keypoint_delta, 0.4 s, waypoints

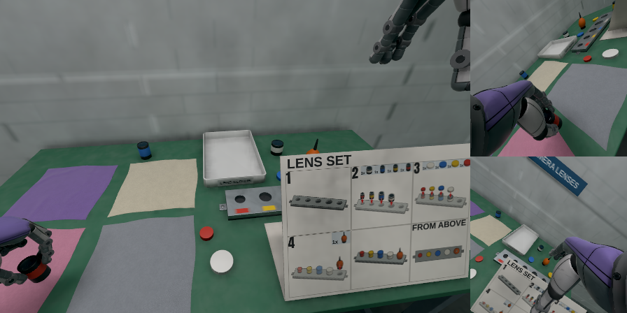R 211 59 267, 0 100 0, -14 0 99, 96, tips 15 -12 123, 21 106 124, 4 106 125, -13 107 122. L -368 386 195, 0 100 0, -29 0 -96, 23, tips 16 -27 124, 24 -63 125, 6 -65 125, -10 -43 56. Base. Head -8 36. Camera 503, 0 59 81, 100 0 0

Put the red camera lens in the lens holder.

R500500500t500500500r500500500 L500500500505500514496500486t501489497i499506498m500505498r500501500 B522495464
